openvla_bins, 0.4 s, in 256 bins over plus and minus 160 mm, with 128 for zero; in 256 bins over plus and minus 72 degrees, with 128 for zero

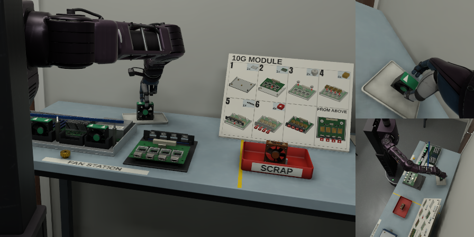R -120 -60 1370, -6 95 31, -23 -31 92, 45, tips 12 11 105, 20 68 105, 6 68 105, -8 34 55, -18 33 50. Base. Camera 447, 5 -95 -31

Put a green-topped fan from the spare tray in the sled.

128 132 129 128 128 128 142 128 128 128 128 128 128 128 128 128 128 128 128 128 128 128 128 128 128
